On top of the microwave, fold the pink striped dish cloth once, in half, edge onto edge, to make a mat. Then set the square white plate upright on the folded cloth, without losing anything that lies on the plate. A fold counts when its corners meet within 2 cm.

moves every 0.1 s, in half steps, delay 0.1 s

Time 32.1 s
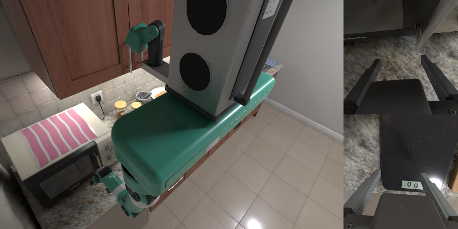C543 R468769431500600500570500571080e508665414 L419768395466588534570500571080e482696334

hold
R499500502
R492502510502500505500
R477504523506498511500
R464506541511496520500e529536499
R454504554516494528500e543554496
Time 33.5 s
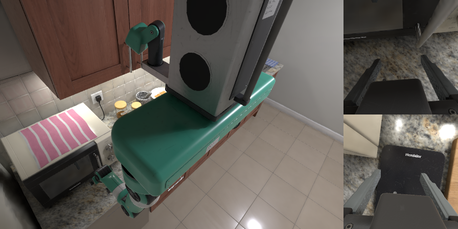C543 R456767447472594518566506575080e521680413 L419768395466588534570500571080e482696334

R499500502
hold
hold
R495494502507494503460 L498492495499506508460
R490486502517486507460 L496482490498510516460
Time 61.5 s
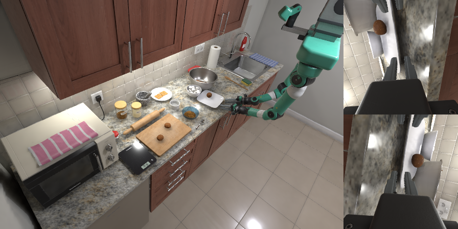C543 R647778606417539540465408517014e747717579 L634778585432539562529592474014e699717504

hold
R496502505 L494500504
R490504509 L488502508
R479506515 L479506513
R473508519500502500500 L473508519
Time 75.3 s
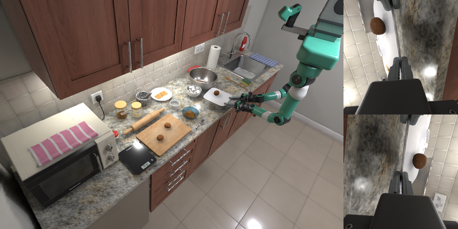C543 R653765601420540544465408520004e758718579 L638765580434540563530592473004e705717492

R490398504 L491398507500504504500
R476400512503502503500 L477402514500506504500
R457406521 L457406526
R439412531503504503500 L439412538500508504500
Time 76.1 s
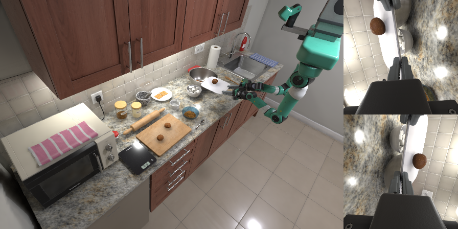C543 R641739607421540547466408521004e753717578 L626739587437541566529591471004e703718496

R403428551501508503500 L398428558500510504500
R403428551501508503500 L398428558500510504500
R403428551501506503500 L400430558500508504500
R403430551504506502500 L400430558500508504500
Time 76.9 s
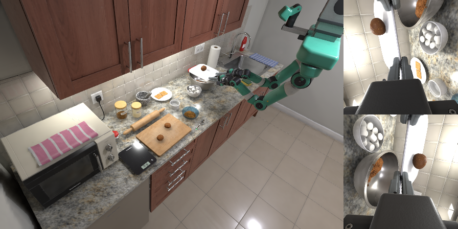C543 R614719622426540554467408524004e720707582 L596719604443540572526592469004e677710519

R408432549501506503500 L406432554500508504500
R412436546501506503500 L410434551501508503500
R422440541502506501500 L418442546501508503500
R432448535 L429450540
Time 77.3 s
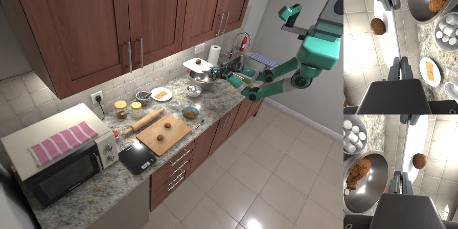C543 R600709630428540557469408525004e706695585 L582709612446540574524592468004e663699528

R448460526504504502500 L447462530499506502500
R465472518 L463472521
R478482511
L489492506
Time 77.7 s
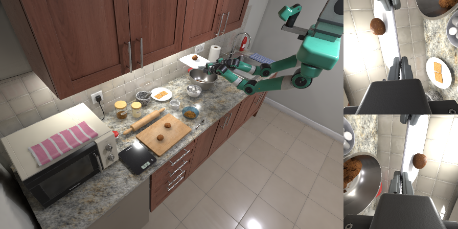C543 R593704634430540559470408526004e696684588 L574704617448540576523592468004e654688533

L495496502
hold
R496496500502498501500
hold
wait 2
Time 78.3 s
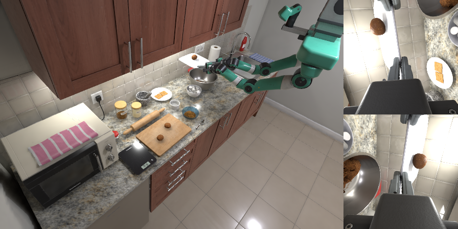C543 R592703634430540559470408526004e695682588 L573703617448540576523592467004e653686533

hold
B500502500
B501506500
B502512501
B503517501
B504522501
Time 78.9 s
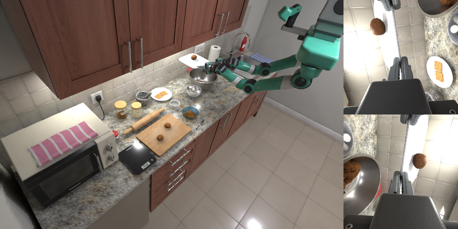C543 R590703633430540559470408526004e694682587 L572703616448540576523592467004e652686532

B505526501
B506531502
B507535502
B507540502
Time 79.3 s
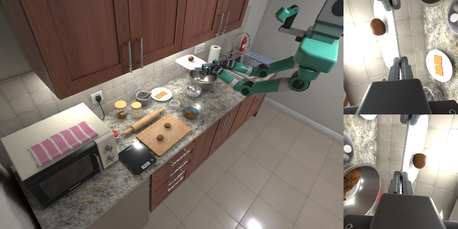C543 R583703625429540558469408526004e686682579 L564703608448540575523592468004e645686524

B508544502
B509548503
B510552503
B510555503
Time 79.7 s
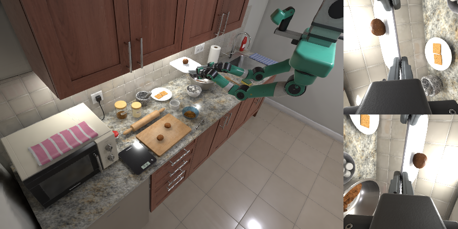C543 R570703612429540558469408526004e674682567 L552703594447540575524592468004e632686512

B511559503
B511562504
B512566504
B512569504
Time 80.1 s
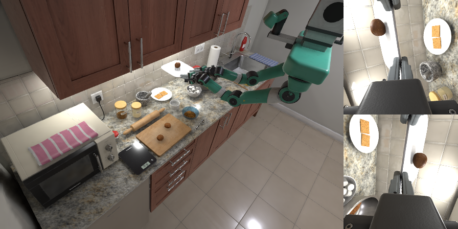C543 R553703594429540557469408526004e657682549 L535703576447540575524592468004e616686494

B513571504
B513573504
B514575504
B514577504
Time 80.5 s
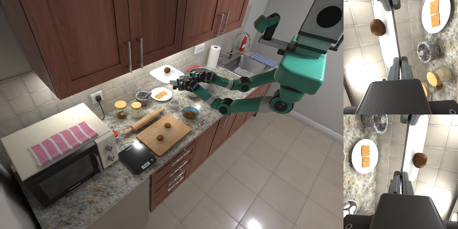C543 R532703571428540557469408525004e637682528 L514703553446540574524592468004e597686472

B515579504
B515580505
B515580505
B514580505
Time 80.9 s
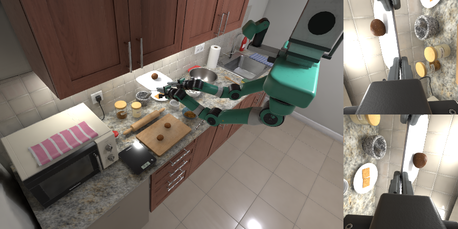C543 R506703543427540555469408525004e609682498 L488703525445540573525592469004e569686442

B514581504
B515581504
B515581504
B515580505
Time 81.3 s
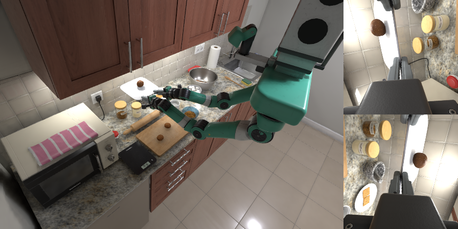C543 R483703517426540555468408524004e586682474 L466703499444540573525592469004e548686417

B514579505
B514577504
B514576504
B513574504
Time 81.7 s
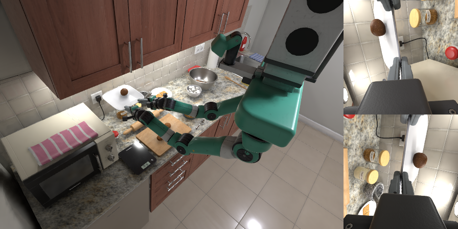C543 R464703494426540554468408524004e570682455 L446703476443540572525592469004e532686398

B513572504
B513569504
B512566504
B511563504
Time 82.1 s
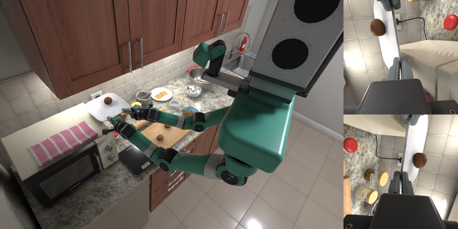C543 R441703467425540553468408524004e546682427 L424703449442540571526592469004e508686370

B511560503
B511557503
B510554503
B509550503
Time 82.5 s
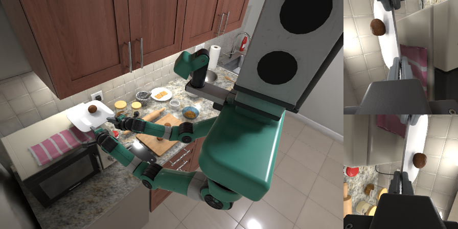C543 R425703448425540552467408523004e530682409 L408703429442540571526592470004e493686351

B508545502
B508541502
B507537502
B506532502
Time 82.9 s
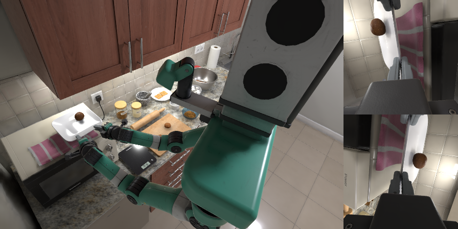C543 R414703434424540552467408523004e521682398 L397703416441540570526592470004e485686340

B505527502
B504522501
B503518501
B502513500
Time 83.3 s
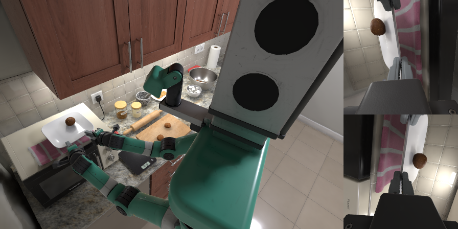C543 R406703425424540551467408523004e514682389 L390703406441540570526592470004e477686331

B502508500
hold
hold
hold
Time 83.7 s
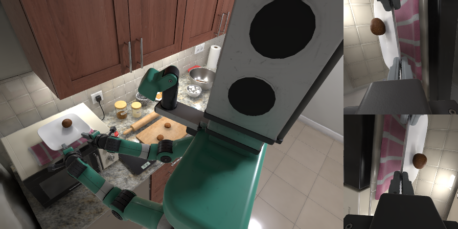C543 R404703422424540551467408523004e511682386 L387703403441540570526592470004e475686328

hold
R498498499
R498502495 L498502495
R496506488 L498506488501500503500
R493514475502496501500 L495514476501498503500
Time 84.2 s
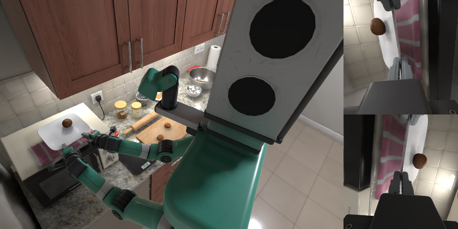C543 R404703422424540551467408523004e511682386 L387703403441540570526592470004e475686328

R492522466 L494522467
R489528463 L494528463
R491530464502496501500 L494530463499498502500
R492528473 L496530472
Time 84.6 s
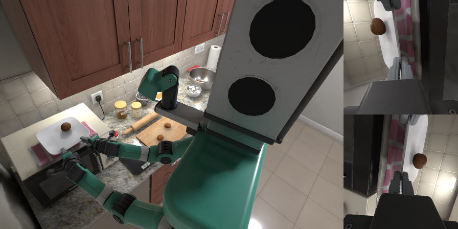C543 R403707417424540551467408523004e511681384 L387707398440540570527592471004e476688325

R494526482502496501500 L496528483
R497524492 L499526493
R497522497 L499524497
R496518498 L498520499
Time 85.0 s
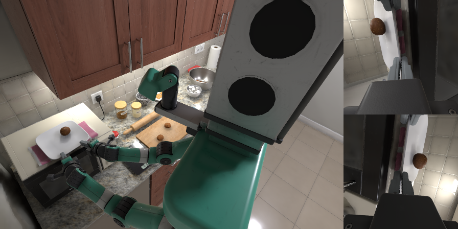C543 R403711414423540550467408523004e511681383 L386711395440540569527592471004e477690323

R496514498 L498514499
L498508499
hold
hold
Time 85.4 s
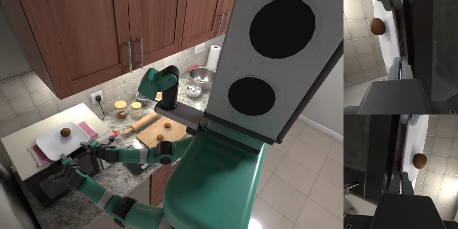C543 R402713414423540550467408522004e510680383 L386713395439540569527592471004e477691323

L500502500
L500502500499500502500
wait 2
R498500499503498499510 L500502500499500502510
R498500499503498499509 L500502500499500502508
hold
